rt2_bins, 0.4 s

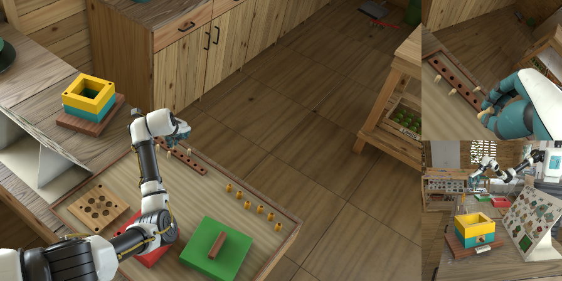R 507 -575 196, 0 0 -100, 68 -73 0, 2, tips 15 39 124, 24 57 125, 6 55 125, -10 42 57, -22 42 51. Base. Camera -451 -224 1288, 61 -32 -72, -37 -93 10

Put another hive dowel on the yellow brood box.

0 126 129 129 128 128 128 255 128 128 128 128 128 128 128 128 128 128 128 128 128 128 128 130 127 130
